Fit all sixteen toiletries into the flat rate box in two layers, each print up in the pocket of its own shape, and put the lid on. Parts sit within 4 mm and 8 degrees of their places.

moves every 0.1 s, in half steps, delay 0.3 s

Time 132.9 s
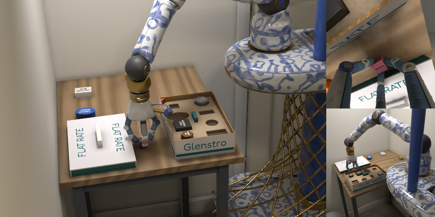C530 R473737609500600500423500436031t500473646i517509647m479513647e514626660

R500496500i496497497m507496497
R502472502500498502500t500505499
R506442508m505496498
R522422531502500506500
R539418556505500510500t500505498i496497498e541400542
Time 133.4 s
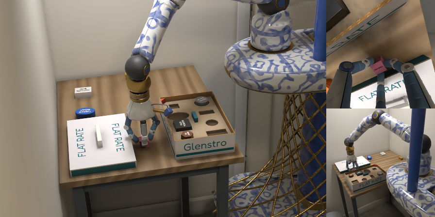C530 R474736609500600500423500436027t500474646i514508646m481512646e514626660

R557430579505500512500t500506498i495497498m506495498
R568448594505500512500t500507497m506494497
R572466600507500512500i494496498
R572480600507500512500
R563492586506500508500t500506498i495496497
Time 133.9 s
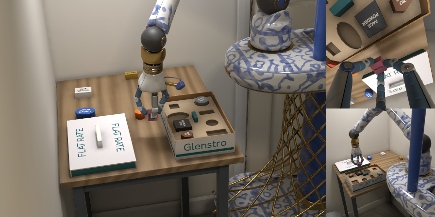C530 R483717623491600502423495436027t500474646i514508646m481512646e524604668

R552500571506500506500
R535506552
R524506533
R511504515502500500500
hold
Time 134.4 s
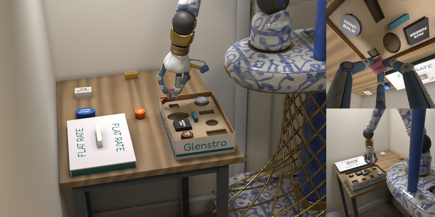C530 R499714646482598506424490435026t500474646i514507646m481511646e541586675

hold
hold
R496520500502502500500
R492536500504502500500
R492532498i496497498m506493497
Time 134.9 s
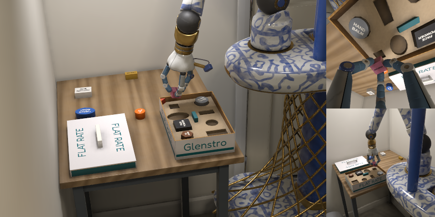C530 R501715649482598507424491435026t500474646i514507646m481511646e543584675

R496520500502500500500
R498516502
R498516502
R500514500
R500508500
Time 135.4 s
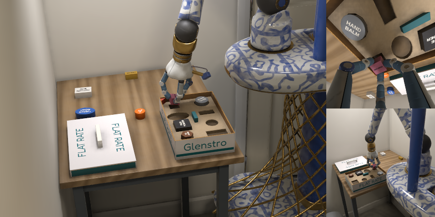C530 R500722649482598510424493436026t500474646i514507646m481511646e538589670

R502504498
R504504498
R500506500496500492500
R494510502493500482500
R490512505491500477500i497497499
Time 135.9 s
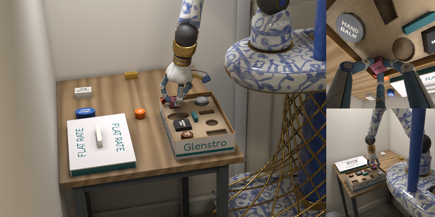C530 R500725649482598510424493436026t500474646i514507646m481511646e537591668

R490508505490500475500
R494504502493500482500
hold
R500500500
hold
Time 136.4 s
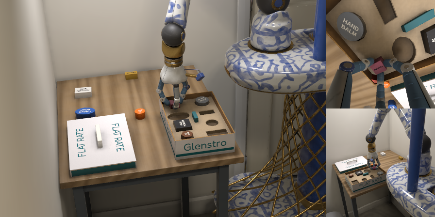C530 R499727649499600504423502436026t500474646i514507646m481511646e528595680

Rt500506498i498498499m504495498
Rt500502499i499499499m501498499
Rt500499500i500501500m499500500
Rt500499500i501501500m499501500
Rt500499500i502501500m498501500
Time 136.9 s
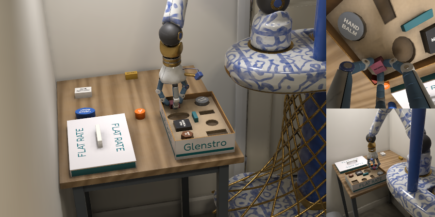C530 R499727649500600503423502436027t500474646i514507646m481511646e527596682

Rt500498500i503501500m497502500
Rt500496500i505503500m494503500
Rt500495500i509506501m493504501
Rt500497500i508505500m492505501
Rt500501500m492505502
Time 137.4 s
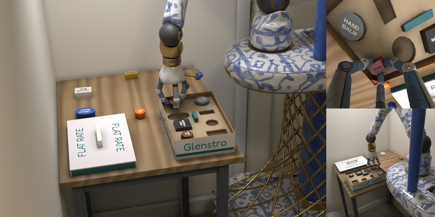C530 R499727649500600503423502436031t500471647i517509646m480511646e527596682

R498498500t500503500i502502500m493505502
R498486500t500503500i501501500m493505502
R500470500t500502500m494505501
R500460500m497503500
R500462498m502499500
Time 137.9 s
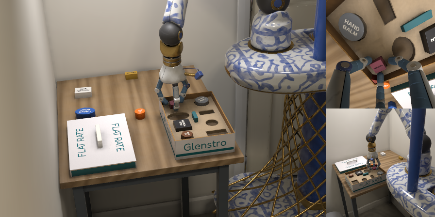C530 R499726649500600503423502436043t500469647i525514646m474514646e527596682

R500476500m504497499
R500492500
Rm503498500
hold
R498500504500502500500t500498500i502501500m499501500
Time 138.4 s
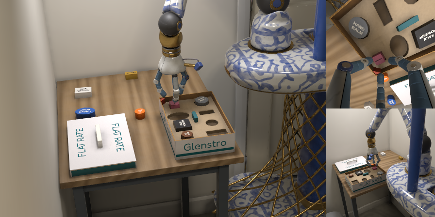C530 R499718649500600503423502436044t500471647i525514646m473515647e531591685

R487496523500508500500
R475492548500516500500
R461496578500532502500
R450504599500546502500e495504552
R444510607498554502500e489512555
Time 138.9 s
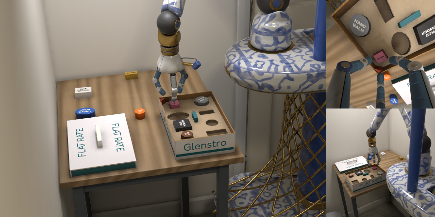C530 R497718652501600503421502439046t500469647i527515646m473515647e531591686

R442512608498560502500
R446512603500564502500
R448514599500566500500
R450516599500566502500
R450518599500564502500
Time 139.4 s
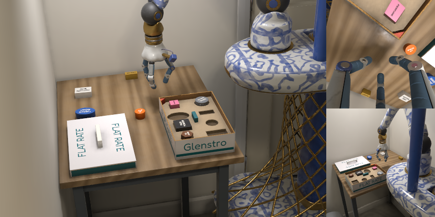C530 R483719679500600501402501482047t500469647i527515646m473516647e529593699

R448518599500564502500
R446520601500564502500
R448522603500560502500
R448522601500554502500e476548543
R455518587500542502500
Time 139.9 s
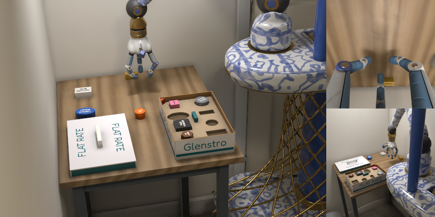C530 R469724706501600500410500543047t500469647i527515646m473516647e524600708

R464516572500530502500
R475512550502518502500
R482510531502510502500
R491504517
R498500506500502500500
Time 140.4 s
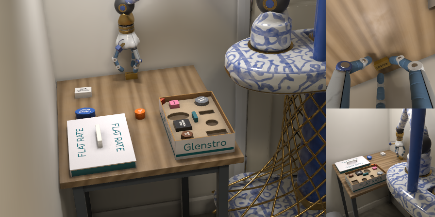C530 R457730730500600500435500576047t500469647i527515646m473516647e517614719

R500500500
hold
R500504500t500503500i498499500m502499500
R502520500t500505500i496498500m504497500
R502538500t500505500i496498500
